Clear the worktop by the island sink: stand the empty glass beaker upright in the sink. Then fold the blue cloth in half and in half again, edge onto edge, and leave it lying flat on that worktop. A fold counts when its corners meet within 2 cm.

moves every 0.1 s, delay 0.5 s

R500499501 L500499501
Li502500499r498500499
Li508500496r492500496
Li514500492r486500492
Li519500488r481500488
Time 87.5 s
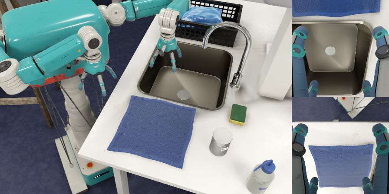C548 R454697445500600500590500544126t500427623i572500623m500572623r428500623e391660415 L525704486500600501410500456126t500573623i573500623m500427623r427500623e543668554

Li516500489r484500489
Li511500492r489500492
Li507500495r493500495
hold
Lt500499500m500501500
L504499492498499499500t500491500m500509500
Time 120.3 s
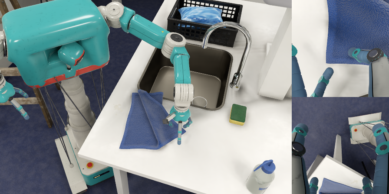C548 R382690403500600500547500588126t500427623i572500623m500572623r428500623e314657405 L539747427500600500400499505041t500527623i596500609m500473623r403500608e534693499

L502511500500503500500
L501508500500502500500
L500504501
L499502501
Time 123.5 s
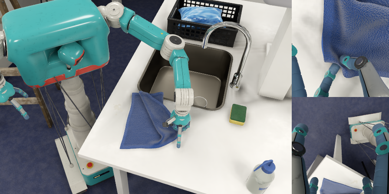C548 R382690403500600500547500588126t500427623i572500623m500572623r428500623e314657405 L540753427500600500401500511005t500508624i596500609m500490624r403500608e533696498

Li495500504r505500504
Li495500504r505500504
Li494500504r506500504
L499496500i494500504r506500504
L495487500i496500502r506500504
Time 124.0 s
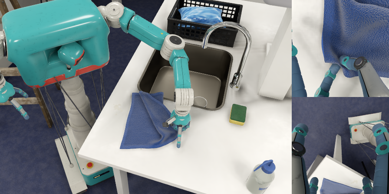C548 R382690403500600500547500588126t500427623i572500623m500572623r428500623e314657405 L540753427500600500401500511003t500507623i593500611m500491623r407500611e533696498

L490477499i496500502r506500503
L484470498i496500502r505500503
L477468495i495500503r504500502
L471473492i495500502r504500502
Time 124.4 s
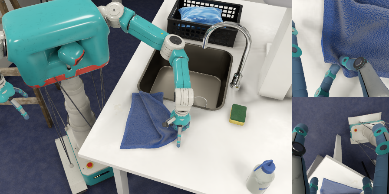C548 R382690403500600500547500588126t500427623i572500623m500572623r428500623e314657405 L540753427500600500401500511002t500506623i588500616m500491623r413500615e533696498

L466478490i496500502
L463483490
L462485489i498500501r502500501
L461488490
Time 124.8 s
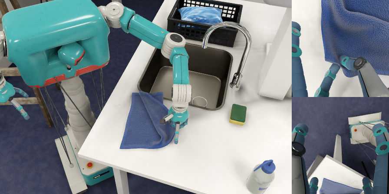C548 R382690403500600500547500588126t500427623i572500623m500572623r428500623e314657405 L536745426500600500401500511002t500506624i582500619m500491623r420500620e533692498

L461490491
L460493492
L461499493
L465511491
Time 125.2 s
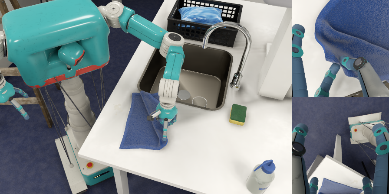C548 R382690403500600500547500588126t500427623i572500623m500572623r428500623e314657405 L522736422500600500401500511002t500506624i577500621m500491623r423500621e531689493

L471521490
L477525491
L482524493e486516492
L487522495
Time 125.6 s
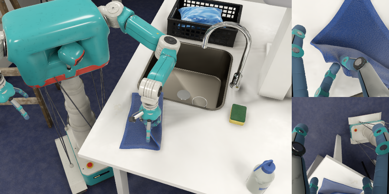C548 R382690403500600500547500588126t500427623i572500623m500572623r428500623e314657405 L503732417500600500401500511002t500506624i576500622m500491623r424500622e523688484

L491517497
L495508499
hold
hold
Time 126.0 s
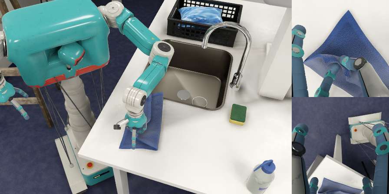C548 R382690403500600500547500588126t500427623i572500623m500572623r428500623e314657405 L492740413499600501401499511002t500506624i576500622m500491623r424500622e518692480

hold
L500497501
L502490503
L504480506
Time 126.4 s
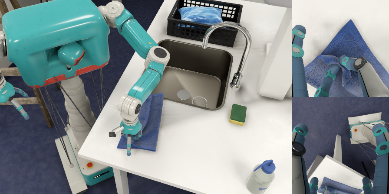C548 R382690403500600500547500588126t500427623i572500623m500572623r428500623e314657405 L488748411499600500401499511002t500506624i576500622m500491623r424500622e514696478

L507474508
L509472509
L510474508
L509480506
L500497500
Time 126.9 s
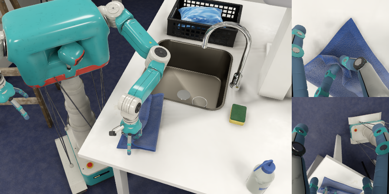C548 R382690403500600500547500588126t500427623i572500623m500572623r428500623e314657405 L489744412499600500401499511002t500506624i576500622m500491623r424500622e516694479

L488514495
L484524493
L486524493
L490522495
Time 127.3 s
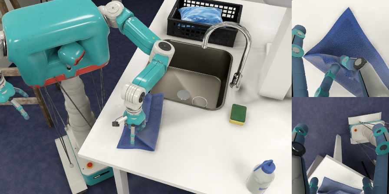C548 R382690403500600500547500588126t500427623i572500623m500572623r428500623e314657405 L493734415499600500401499511002t500506624i576500622m500491623r424500622e520689481

L493518496
L496510498
hold
hold
